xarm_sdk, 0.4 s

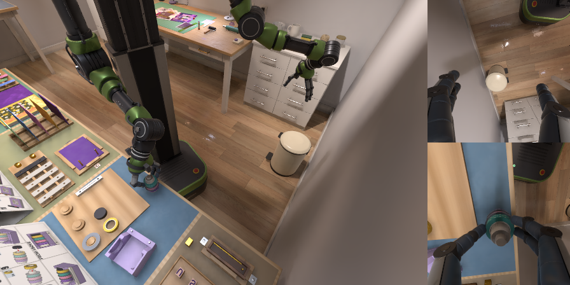R 426 -235 70, 0 3 -100, -28 96 3, 42, tips 0 -29 145, 12 28 146, -12 31 147. L 443 594 168, 0 0 -100, -100 0 0, 126, tips 0 75 145, 12 -74 147, -12 -74 147. Base. Camera 882 -278 761, -51 40 -76, 59 81 3
right.set_servo_cartesian([426.5, -235.1, 70.4, 178.5, 0.3, -163.5])
right.set_gripper_position(280)
right.move_thumb(0.0, -29.2, 144.7)
right.move_index(11.5, 27.7, 146.1)
right.move_middle(-11.5, 31.3, 146.7)
left.set_servo_cartesian([442.6, 593.8, 168.4, 179.9, -0.1, -90.0])
left.set_gripper_position(850)
left.move_thumb(0.0, 75.2, 145.4)
left.move_index(11.5, -74.1, 146.5)
left.move_middle(-11.5, -74.1, 146.5)
base.move(0.0, 0.0, 0.0)

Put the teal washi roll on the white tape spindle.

right.set_servo_cartesian([427.1, -234.5, 68.0, 178.5, 0.4, -163.5])
right.set_gripper_position(182)
right.move_thumb(0.0, -17.2, 141.8)
right.move_index(11.5, 19.3, 144.2)
right.move_middle(-11.5, 17.4, 143.7)
left.set_servo_cartesian([442.6, 593.9, 168.4, 179.9, -0.1, -90.0])
base.move(0.2, 0.0, 0.0)
